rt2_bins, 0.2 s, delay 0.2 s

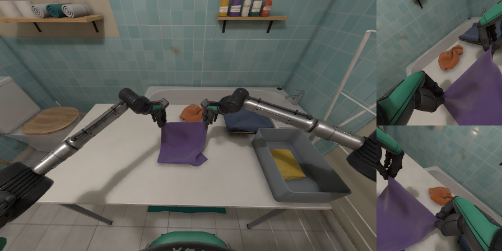R 558 -86 145, -3 17 -99, 97 26 1, 0, tips 15 43 124, 22 51 126, 4 47 126, -12 47 122, -28 49 109. L 557 117 146, -4 -14 -99, -98 22 1, 0, tips 13 -38 124, 22 -48 125, 5 -48 126, -12 -47 122, -28 -48 109. Base. Head 0 41. Camera 110 0 573, 71 0 -70, 0 -100 0

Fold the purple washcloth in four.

0 133 128 123 128 128 128 255 128 128 128 128 128 128 128 128 128 128 128 128 128 128 128 133 128 122 128 128 128 255 128 128 128 128 128 128 128 128 128 128 128 128 128 128 128 128 128 128 128 128
